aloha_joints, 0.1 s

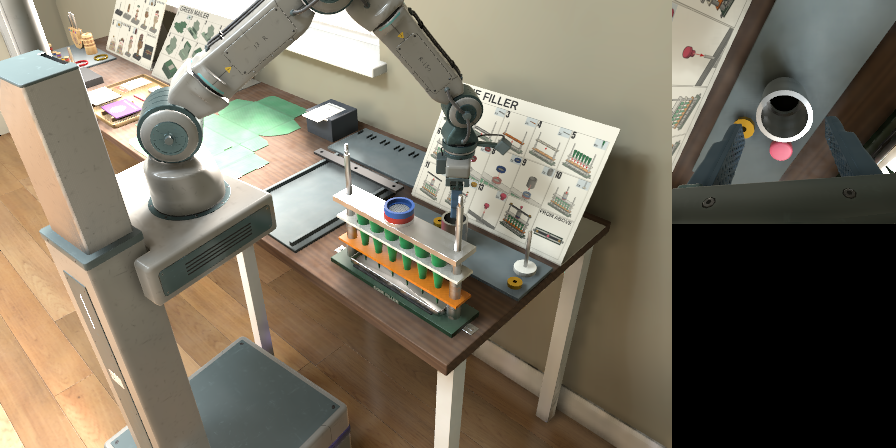R joints 40 48 -4 94 4 37 15, 470 -371 116, 0 0 -100, -87 -49 0, 69. Torso joints 539. Base. Camera -469 -913 832, 59 57 -58, 66 -75 -7
[0.692, 0.845, -0.061, 1.643, 0.075, 0.651, 0.262, 0.63, 0.539, 0.000, 0.000, 0.000]

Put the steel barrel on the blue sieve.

[0.691, 0.867, -0.060, 1.644, 0.077, 0.629, 0.262, 0.63, 0.539, 0.000, 0.000, 0.000]
